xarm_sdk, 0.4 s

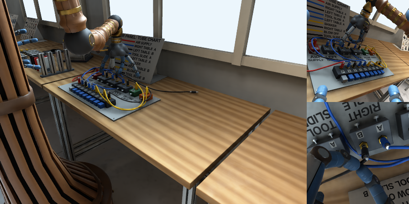R 491 21 95, 0 0 -100, 90 44 0, 0, tips 0 -9 165, 121 0 174, 0 9 166, -121 0 174. L 123 298 244, 84 -55 2, -19 -26 95, 195, tips 0 110 179, 110 0 179, 0 -109 179, -109 0 179. Camera -220 -1006 505, 63 64 -44, 72 -70 0
right.set_servo_cartesian([491.5, 20.8, 95.4, 179.9, 0.1, 115.9])
right.set_gripper_position(0)
right.move_thumb(0.0, -9.0, 165.4)
right.move_index(120.9, 0.2, 174.5)
right.move_middle(0.0, 9.4, 165.8)
right.move_ring(-120.6, 0.2, 174.3)
left.set_servo_cartesian([122.7, 297.6, 244.0, 89.1, -18.8, 57.2])
left.set_gripper_position(850)
left.move_thumb(0.0, 109.8, 178.6)
left.move_index(110.1, 0.0, 178.6)
left.move_middle(0.0, -109.4, 179.4)
left.move_ring(-109.3, 0.0, 179.3)

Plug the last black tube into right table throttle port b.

right.set_servo_cartesian([491.2, 20.8, 94.1, 179.9, 0.1, 115.9])
right.set_gripper_position(2)
right.move_thumb(0.0, -1.8, 159.7)
right.move_index(120.7, 0.2, 174.6)
right.move_middle(0.5, -0.6, 158.9)
right.move_ring(-120.7, 0.2, 174.2)
left.set_servo_cartesian([122.7, 297.4, 244.0, 89.1, -18.8, 57.1])
left.move_thumb(0.0, 110.3, 178.7)
left.move_index(110.2, 0.0, 178.5)
left.move_middle(0.0, -109.8, 179.2)
left.move_ring(-109.9, 0.0, 179.5)
